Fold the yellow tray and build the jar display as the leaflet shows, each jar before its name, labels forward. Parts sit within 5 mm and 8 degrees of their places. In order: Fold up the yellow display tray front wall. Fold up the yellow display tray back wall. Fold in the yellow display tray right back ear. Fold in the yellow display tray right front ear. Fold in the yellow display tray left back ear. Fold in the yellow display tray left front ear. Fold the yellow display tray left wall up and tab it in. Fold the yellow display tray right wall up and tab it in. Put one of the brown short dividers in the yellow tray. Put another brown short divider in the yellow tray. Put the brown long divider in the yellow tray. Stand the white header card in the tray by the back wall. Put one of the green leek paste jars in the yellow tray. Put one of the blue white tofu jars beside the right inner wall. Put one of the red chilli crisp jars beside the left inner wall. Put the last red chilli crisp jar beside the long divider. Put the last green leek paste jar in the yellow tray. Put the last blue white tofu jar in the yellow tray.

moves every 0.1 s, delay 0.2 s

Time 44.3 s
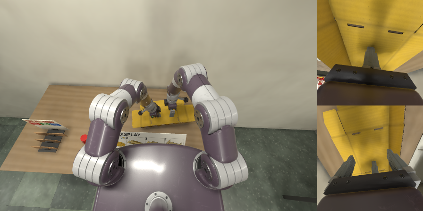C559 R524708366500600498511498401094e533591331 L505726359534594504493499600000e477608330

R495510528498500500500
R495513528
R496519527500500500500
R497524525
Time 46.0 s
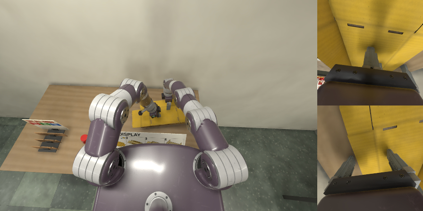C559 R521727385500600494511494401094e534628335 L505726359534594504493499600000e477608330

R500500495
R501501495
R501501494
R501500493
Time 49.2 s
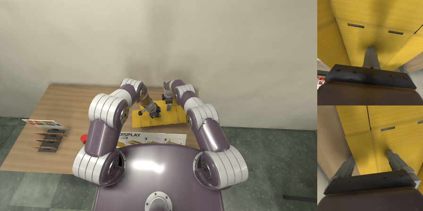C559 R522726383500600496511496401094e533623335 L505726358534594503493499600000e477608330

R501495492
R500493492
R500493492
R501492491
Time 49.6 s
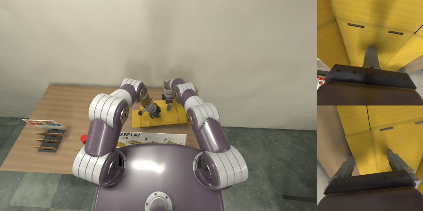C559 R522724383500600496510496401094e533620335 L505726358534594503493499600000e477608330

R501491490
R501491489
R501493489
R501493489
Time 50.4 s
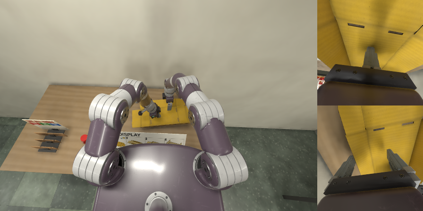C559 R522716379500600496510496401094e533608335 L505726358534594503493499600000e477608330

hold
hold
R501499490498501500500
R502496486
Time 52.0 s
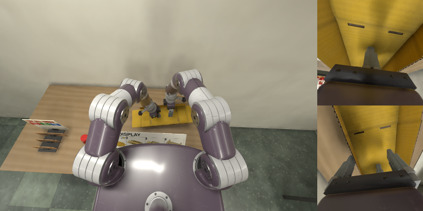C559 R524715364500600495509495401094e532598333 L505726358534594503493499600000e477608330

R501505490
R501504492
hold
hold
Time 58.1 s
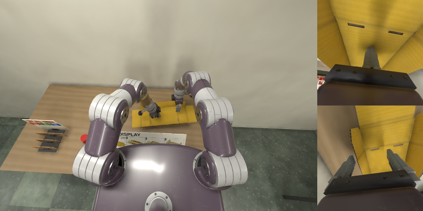C559 R540717377500600499509499400094e545604336 L505726358534594503493499600000e477608330

R522505498
R519504493
R513502486
R508501480
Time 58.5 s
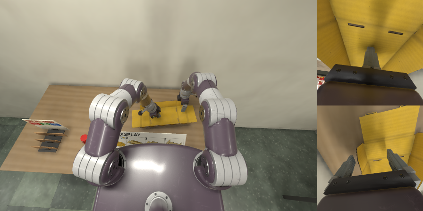C559 R550719377500600500509500400094e551605336 L505726358534594503493499600000e477608330

R501500477
R497500476
R492501477
R487501479499500500500
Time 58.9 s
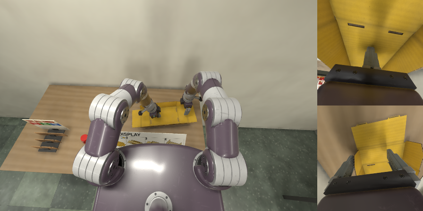C559 R553719369500600501509501400094e552600335 L505726358534594503493499600000e477608331

R482501483
R480500487
R479500491
R480501495
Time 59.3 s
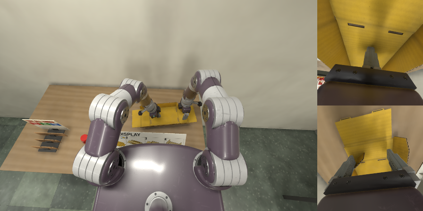C559 R547719361500600501509501400094e547598333 L505726359534594504493499600000e477608331

R484501499
R490500500
R495500500
hold
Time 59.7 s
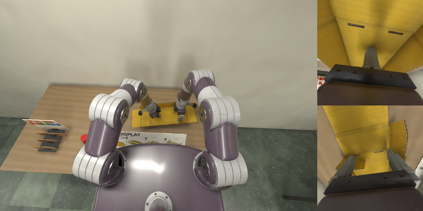C559 R540719359500600500509500400094e542598333 L505726358534594503493499600000e477608330

hold
hold
R506500502
R513500503
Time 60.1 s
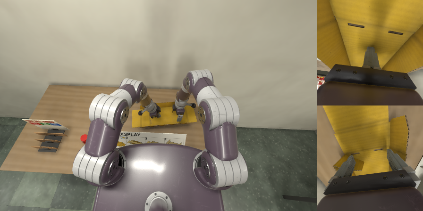C559 R539719359500600500509500400094e542598333 L505726358534594503493499600000e477608330

R520500503
R525501503
R527501504
R528500503
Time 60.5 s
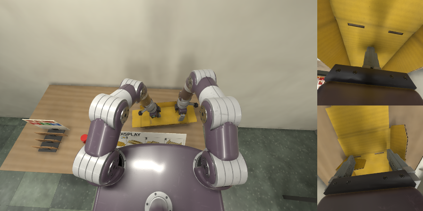C559 R545719360499600501509501400094e548597333 L505726359534594504493499600000e477608331

R527499500
R526500498
R524500497
R522500495
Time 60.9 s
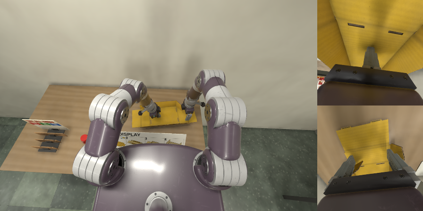C559 R557719360499600500509500400094e556598333 L505726358534594503493499600000e477608330

R517500488
R510500480
R501500476
R494500477
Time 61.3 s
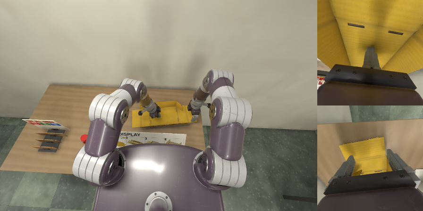C559 R565719357499600500509500400094e562596332 L505726358534594503493499600000e477608330

R489500485
R485499493
R485500498 L501511497
R487500501
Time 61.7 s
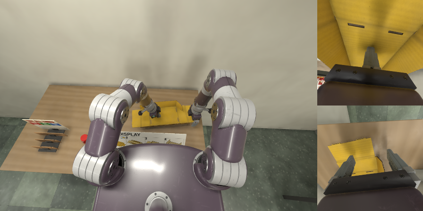C559 R562719348500600500509500400094e559594331 L505726359534594504493499600000e477608331

R492500501
hold
hold
hold
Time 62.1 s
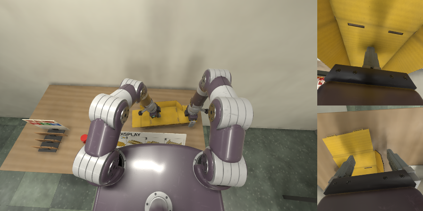C559 R558719348500600500509500400094e556594331 L505726358534594504493499600000e477608331

R498500505
R496500510
R495500516
R495500520
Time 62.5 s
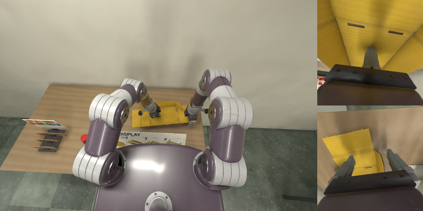C559 R557719350500600500509500400094e556595331 L505726359534594504493499600000e477608331

R495500522
R495500521
R493501518
R489501514
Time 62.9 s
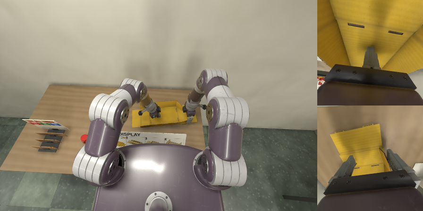C559 R555719358500600500509500400094e554597333 L505726358534594504493499600000e477608330

R484500508
R479500503
R476502498
R477505495
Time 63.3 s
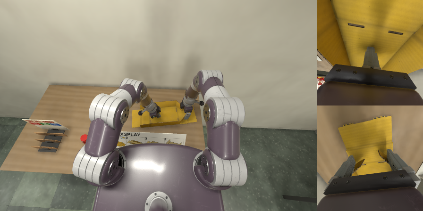C559 R550718363500600500509500400094e549598334 L505726358534594504493499600000e477608330

R478506493
R479507493
R480502497
R482501498 L501510497
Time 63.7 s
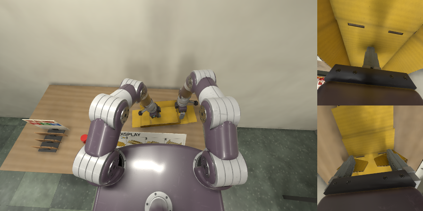C559 R540719362500600499509499400094e543599334 L505726358534594504493499600000e477608331

R486500499
R490500499
R495500499
hold
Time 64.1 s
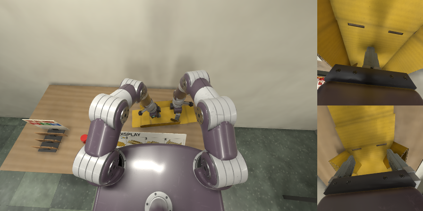C559 R534719361500600500509500400094e538599333 L505726358534594503493499600000e477608330

hold
hold
hold
hold
hold
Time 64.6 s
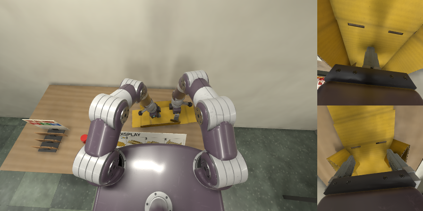C559 R533719361500600500509500400094e538599333 L505726358534594504493499600000e477608330

hold
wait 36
R509498501
R520495502
R525492502
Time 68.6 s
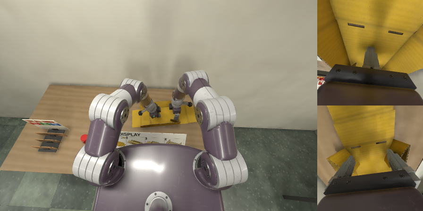C559 R535719361500600500509500400094e539598333 L505726358534594503493499600000e477608330

R525490502
R522488502
R517486501
R507482501
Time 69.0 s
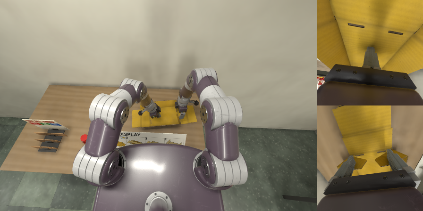C559 R545715362499600500509500400094e547594333 L505726358534594503493499600000e477608330

R499480501
R497486501
R499495500
hold
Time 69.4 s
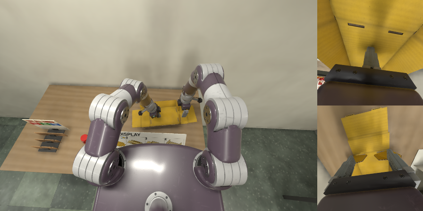C559 R546708362500600500509500400094e548588331 L505726358534594504493499600000e477608330

hold
R495500500500500501460 L499504498499500500540
R490499501500500502460 L497497498499500500540
R485498501499500504460 L495488500499501500540
R482496499499500505460 L492478502499501501540
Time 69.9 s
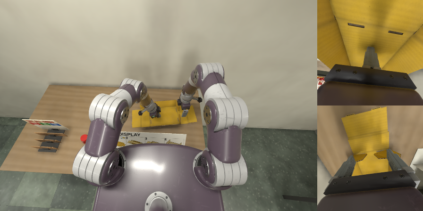C559 R545707362499600500509500400064e546588331 L504726358534594503492500600025e476607330

R482497499500500505460 L488475502499500505540
R483498499500500505479 L485476503500499508515
R484499500500500505500 L483477504500499510500
R485500501500500506500 L481481505499499510500
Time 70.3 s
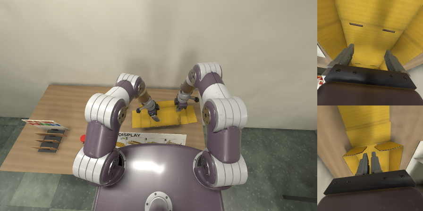C560 R538707362492600499509500400000e545588330 L500717359529596502493500600094e476597331

R485502501500500506500 L480487506498499510500
R485504501500500505500 L478493507499500509500
R486508502499500505500 L476497508499500508500
R488512502499500506500 L476498509499500508500
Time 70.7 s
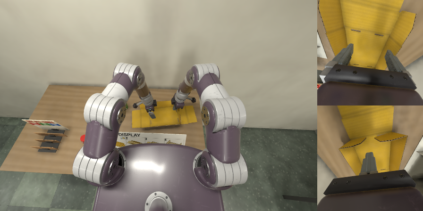C560 R531707363484599499509500400000e543590330 L492710362516599501491500600094e475589334

R489515501500500506500 L475500510499500507500
R491516500500500505500 L475501512500500507500
R493516500500500504500 L475503509500500506500
R495515500 L476505506500500505500
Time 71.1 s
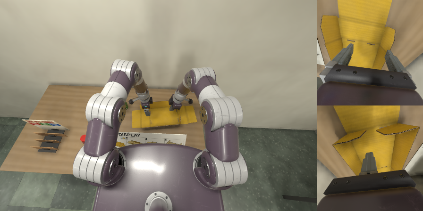C560 R526713364477597498509500400000e543597331 L482710366506600499492501600094e472590336

R496515500 L479510505
R497515500 L483515505
R498514499 L491518503
R499512499 L497518501
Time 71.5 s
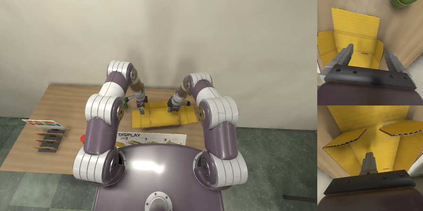C560 R523720364474597497509500400000e542604332 L472714369501600499492501600094e467595338

R500510499 L500514499
R501507498 L500510499
R501503498 L500505499
hold
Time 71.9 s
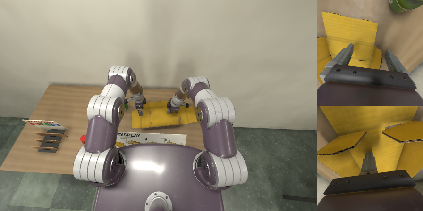C560 R523725364474597497509500400000e542608332 L471721370500600499492501600094e467601339

hold
R500499499
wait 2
R500499498
hold
R500499498
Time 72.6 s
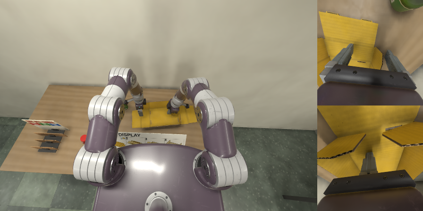C560 R523726364474597498509500400000e542609332 L471722370500600500492500600094e467602339

hold
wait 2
R500501499
R500505499
R500508499
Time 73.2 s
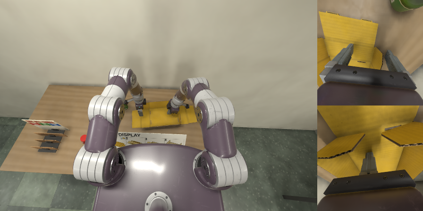C560 R523726364474597498509500400000e542609332 L471722370500600500492500600094e467602339

R500510499
hold
R500511499
hold
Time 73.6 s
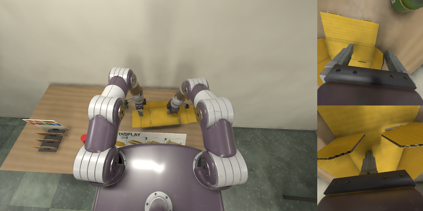C559 R523726365475597498509500400000e542610334 L471722371500600500492500600094e467602341

R500510499
R500510499500500501500
hold
hold
hold
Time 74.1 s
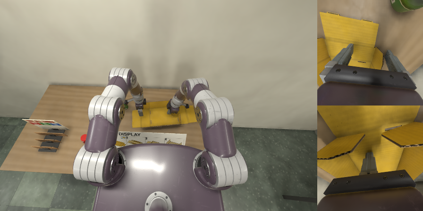C559 R523726365474597498509500400000e543610333 L471722371500600500492500600094e467602341

L502496496
L503493490500499500500
L504493484
L505496480
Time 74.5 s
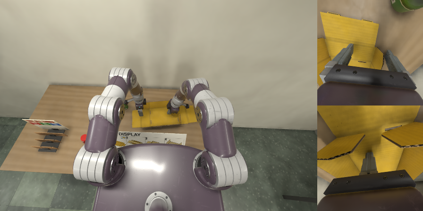C559 R523726365474597498509500400000e543610333 L471721370500600500491500600094e467600340

L507498478500500501500
L510500478
L514500481
L517500485
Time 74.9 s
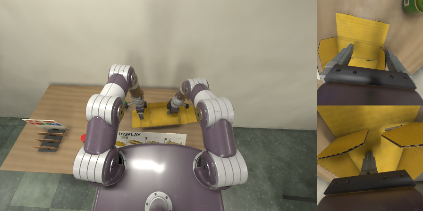C559 R523726365474597498509500400000e543610334 L474719361500600501490499600094e471595338

L521501490
L524502494
L523502498
L521502500
